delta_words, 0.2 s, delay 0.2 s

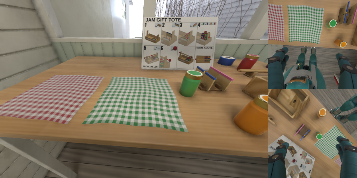R 284 -88 272, 0 100 0, -76 0 -65, 126, tips 0 -74 146, 12 74 147, -12 74 147. L 74 -82 169, 0 100 0, 100 0 -6, 126, tips 0 74 146, 12 -73 147, -12 -73 147. Base. Head 5 35. Camera 220, 0 57 82, 100 0 0

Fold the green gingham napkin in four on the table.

R left 21 down 33 away 14 ccw 6 close 24t500514502i500488502m500488502 L left 23 down 33 away 30 ccw 12 close 25t500486502i500512502m500512502
